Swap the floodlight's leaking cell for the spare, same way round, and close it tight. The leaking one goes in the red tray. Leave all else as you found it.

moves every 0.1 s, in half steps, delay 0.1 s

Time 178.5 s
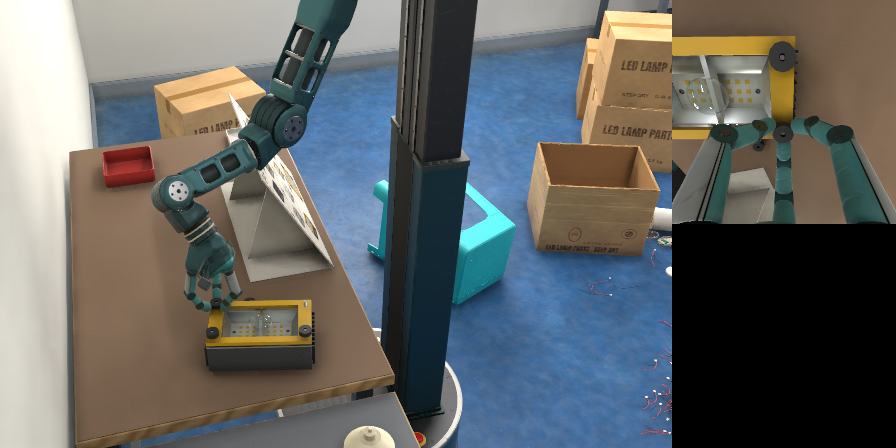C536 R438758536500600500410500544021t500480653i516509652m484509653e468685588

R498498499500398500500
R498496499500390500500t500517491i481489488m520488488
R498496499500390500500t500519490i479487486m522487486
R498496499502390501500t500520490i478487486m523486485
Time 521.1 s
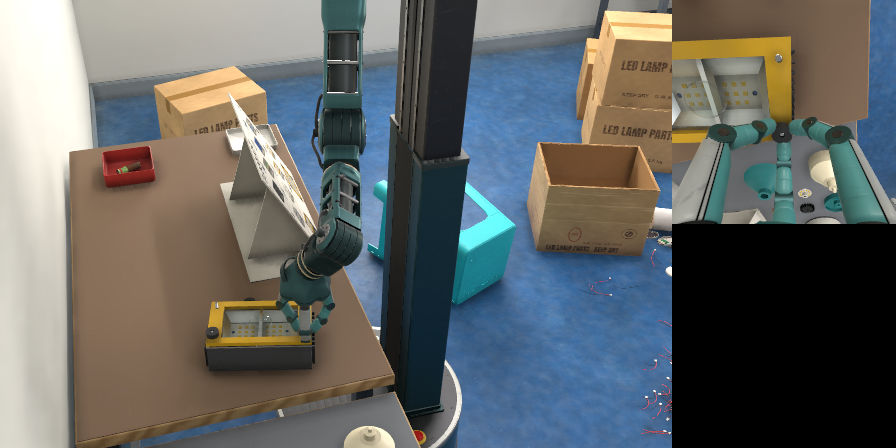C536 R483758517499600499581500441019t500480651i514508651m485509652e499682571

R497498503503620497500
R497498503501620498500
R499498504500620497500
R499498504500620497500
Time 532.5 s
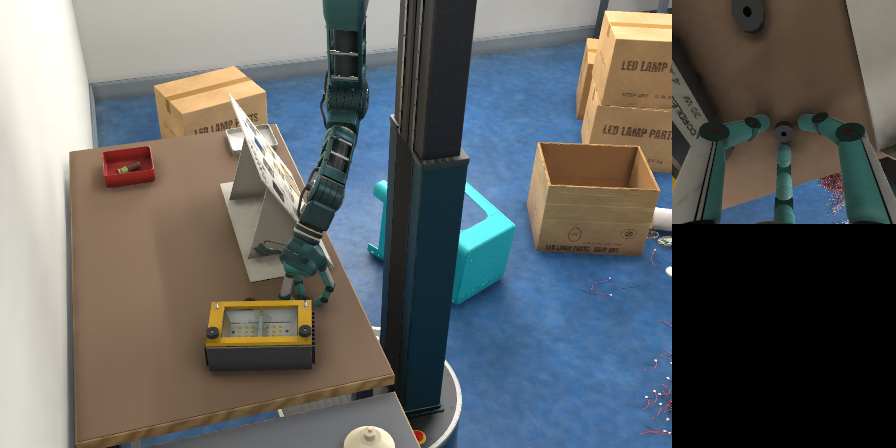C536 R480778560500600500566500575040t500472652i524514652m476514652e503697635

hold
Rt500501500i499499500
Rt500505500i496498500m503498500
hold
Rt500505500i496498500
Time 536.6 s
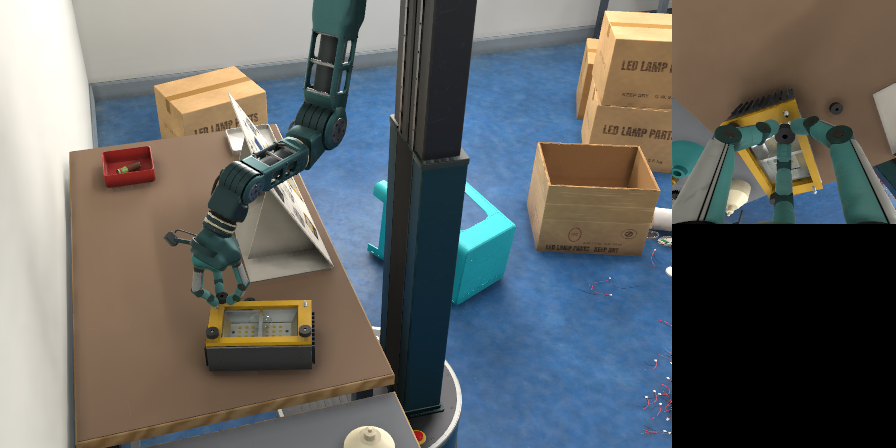C536 R441753534500600500573500568018t500484652i515509652m483510652e489695602

R482508509
R488508505
R495506503
R499504502
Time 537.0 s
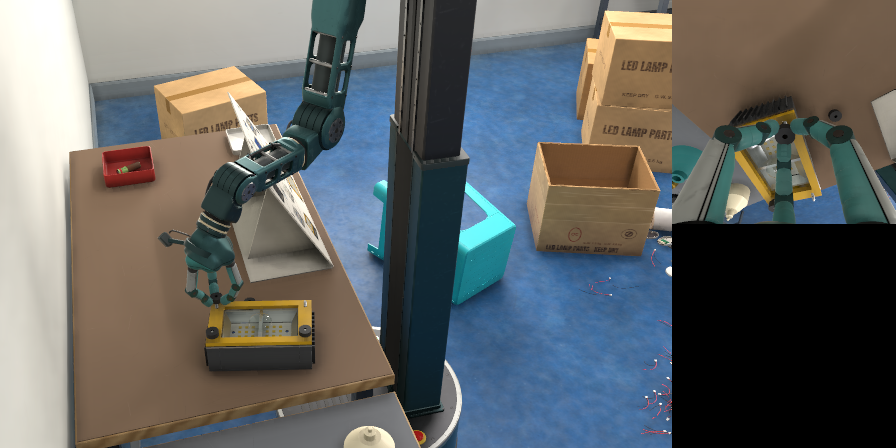C536 R438755536500600500573500568018t500484652i515509652m483510652e488695602

R500504500
R500506500
R500506500
R500506500
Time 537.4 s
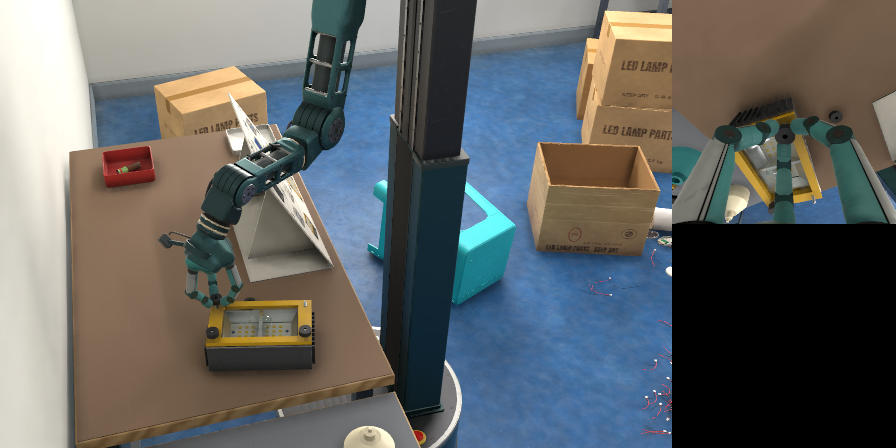C536 R437756536500600500573500568018t500484652i515509652m483510652e488695602

hold
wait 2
R500502500
R500506500
R500508500
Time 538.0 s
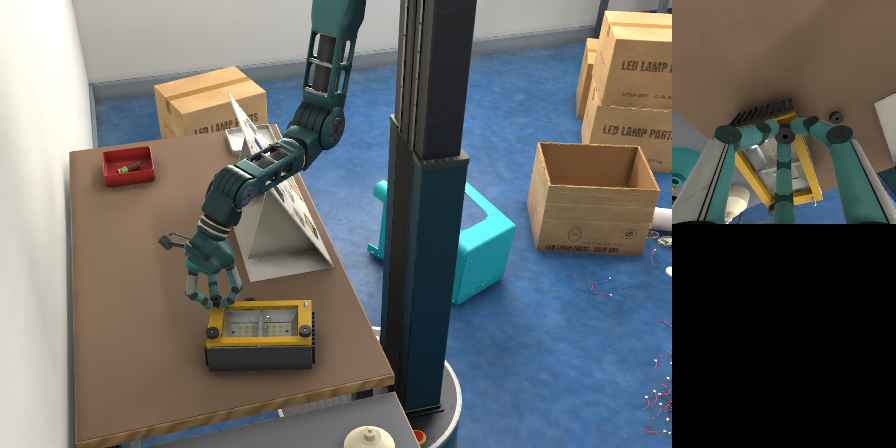C536 R437756536500600500573500568018t500484652i515509652m483510652e488695602

R500508500
hold
hold
Rt500515493i482488490m517489490
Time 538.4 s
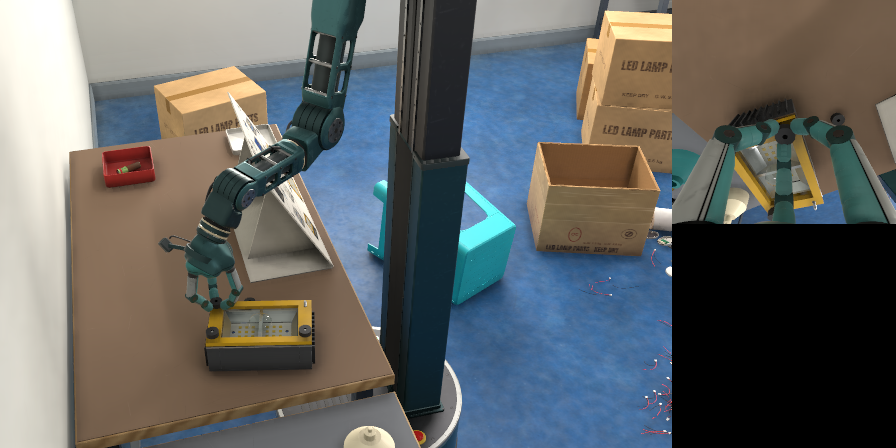C536 R437758536500600500573500568018t500484652i516509652m483510652e488695602

Rt500513494i484490491m515491491
Rt500512494i485490491
R503500503i485490492m514491492
Ri486490492m514492492
R505502504i485490492m514491492
R506500502500504500500t500514493i484489490m516490491
R504500501500520500500t500516492i482488489m518489490
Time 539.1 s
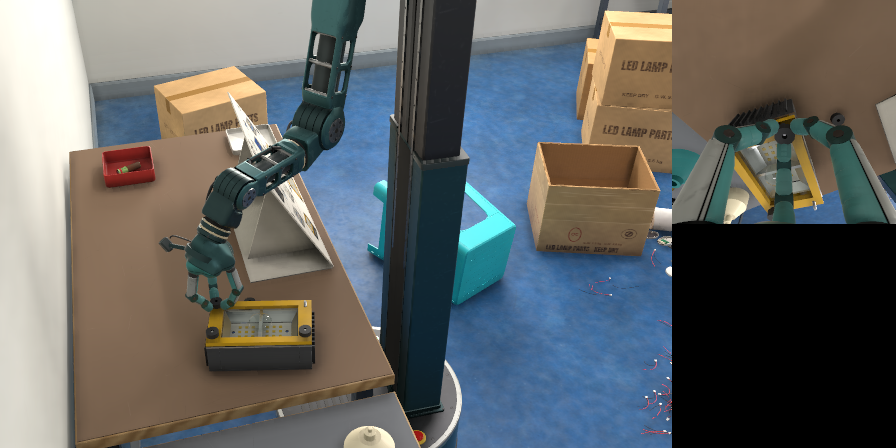C536 R437758536500600500573500568019t500484652i515509652m483510651e488695602

R503500503500542500500i481488489m518489489
R504500501501570498500i482488489m518489489
R504500501501596498500i482488489m518489489
R504500501501610498500i482488489m518489489
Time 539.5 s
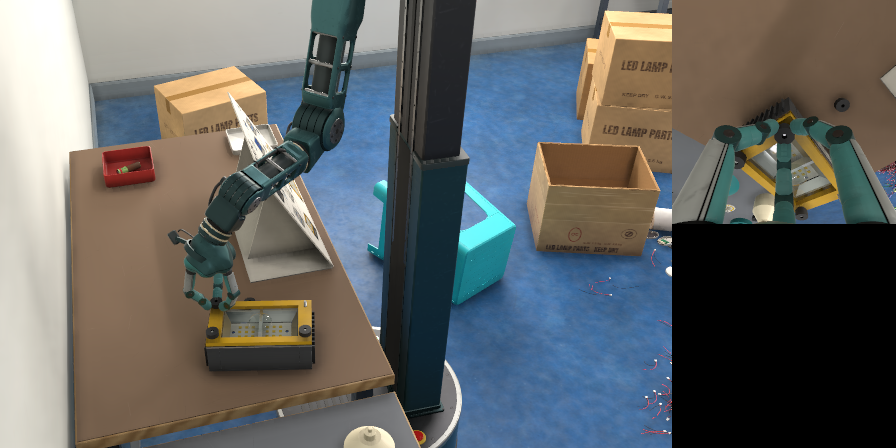C536 R438758536500600500593500537018t500484652i515509652m484509651e488695600

R504498501502614501500i482488489m517489489
R503498500502616501500i483488489m517489489
R503498500500616500500i483488489m518489489
R503498497500616500500i483488489m518489489
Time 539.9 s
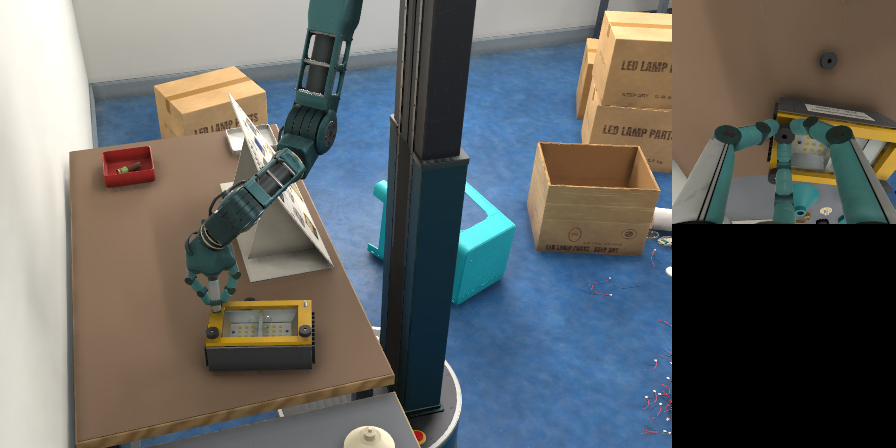C536 R438758536500600499591500458018t500484652i515509652m483510651e485691589

R501498498501616498500i483488490m517489490
R501498498501614498500i483488490m517489490
R500498497501616498500i483488490m517488490
R500498497501616498500i483488489m517488489
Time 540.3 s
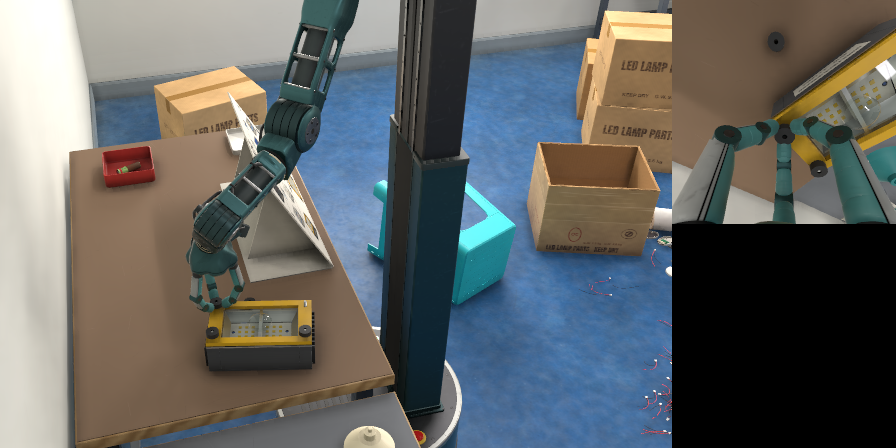C536 R438758536500600499531499405018t500484652i515509652m483510651e476682576

R500498497501616498500i483488489m517488489
R498498499500616500500i483487489m517488489
R498498499500616500500i483487490m517488490
R497498500498616499500i483487489m517488490
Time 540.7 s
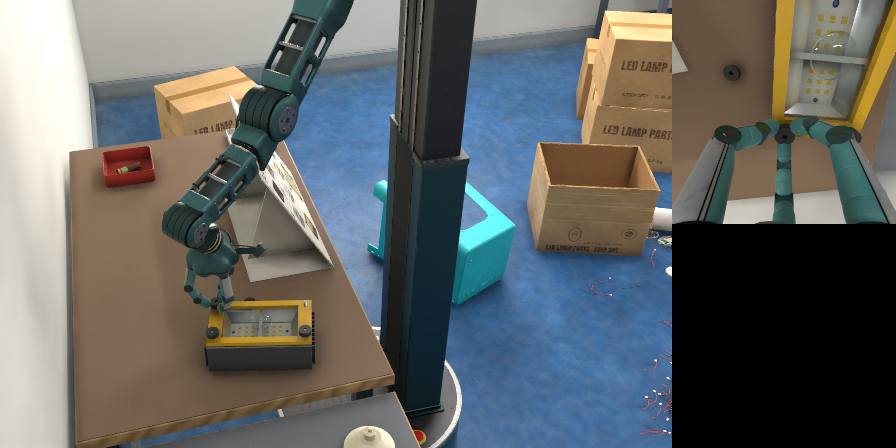C536 R438758536499600500451499413018t500484652i515509652m483510651e466672569

R497498500498616499500i483487489m517488489
R497498500498616499500i483487489m517488489
R496498502498616499500i483487489m517488489
R496498502498616499500i483487489m517488490
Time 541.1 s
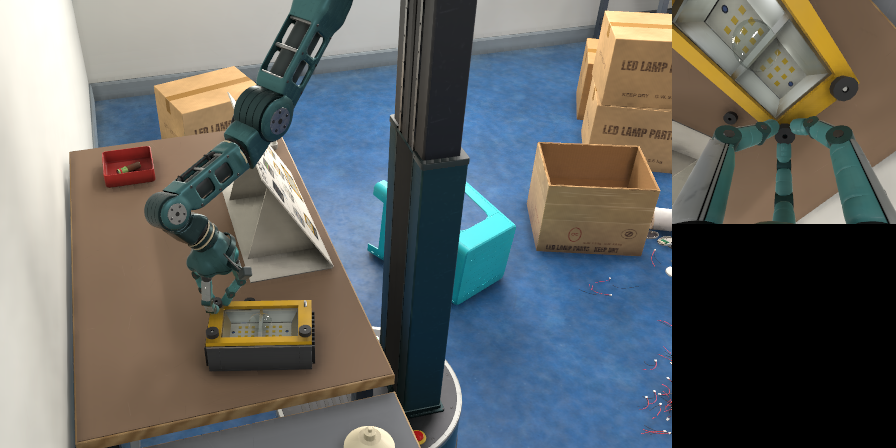C536 R438758536499600500403499477018t500484652i515509652m483510651e463675576

R497498503500616500500i483487489m517488490
R497498503500616500500i483487489m517488490
R499498504498616499500i482487489m517488490
R499498504498616499500i482487489m517488490
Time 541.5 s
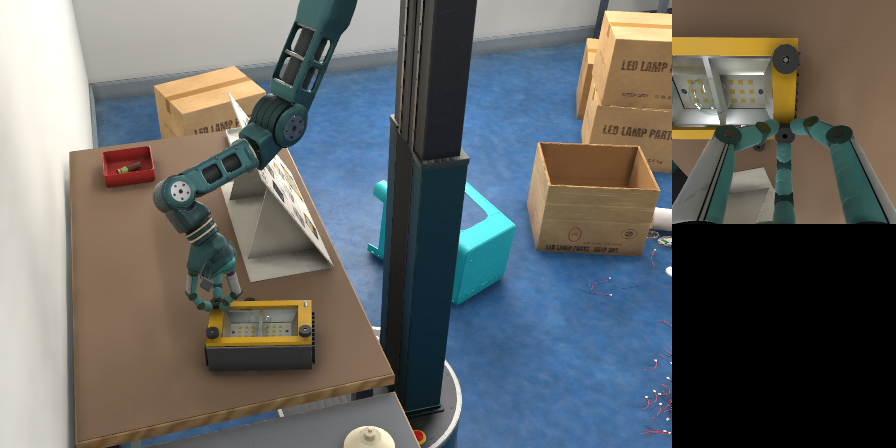C536 R438758535500600501417499555018t500484652i515509652m484509651e469686589

R499498504500614500500i482487489m517488490
R500500506499598502500i482487489m517488490
R500500506499580502500i483487489m517488490
R502500504499548502500i483487489m517488490
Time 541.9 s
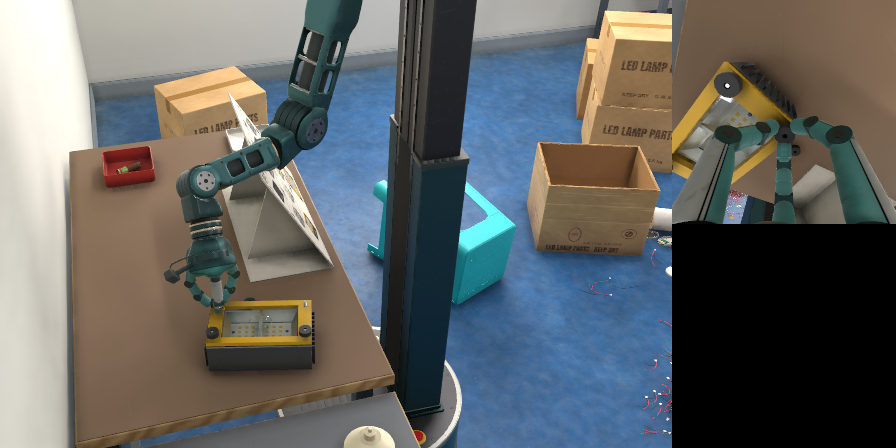C536 R438758535500600500476500597018t500484652i515509652m484509651e479692599

Ri483487489m517488490
R502500504500504500500i483486489m517488490
Ri483486489m517488490
Rt500513493i486489491m514490492
